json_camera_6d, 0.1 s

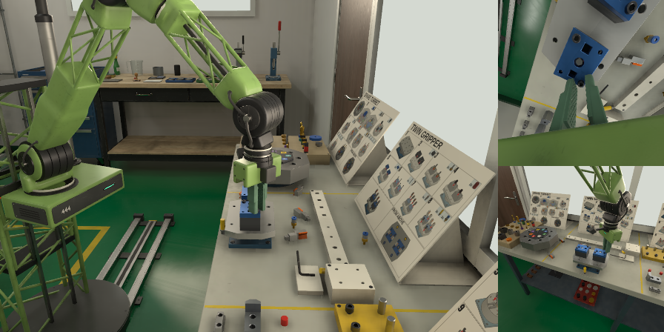R 19 112 916, -1 94 35, 74 -23 63, 15. Camera 535, 0 -94 -35
{"arm": {"position": [0.019, 0.112, 0.916], "rotation": [-0.675, -0.263, 0.689, 0.738, -0.234, 0.633], "gripper": 0.015}}

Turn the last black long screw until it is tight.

{"arm": {"position": [0.019, 0.112, 0.916], "rotation": [-0.617, -0.281, 0.735, 0.787, -0.214, 0.579], "gripper": 0.015}}
